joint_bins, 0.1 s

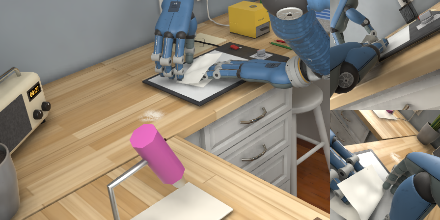R joints 123 16 -2 84 -134 42 56, 733 -315 802, 2 -4 -100, 30 95 -3, 91, tips 26 17 198, 37 133 200, 7 134 199, -22 134 194. L joints 87 -11 46 104 5 77 -52, 546 -241 685, 39 -21 -90, -78 44 -44, 46, tips 93 -165 119, 47 -229 154, 8 -245 162, -31 -231 155. Torso joints 210. Camera 619 1021 1368, 13 -87 -47, -99 -8 -11

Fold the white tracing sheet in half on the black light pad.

129 128 128 129 128 128 128 151 128 128 128 128 128 128 128 128 128 128 128 128 128 128 128 128 128 128 128 51 128 128 128 128 128 128 128 129 128 128 128 128 128
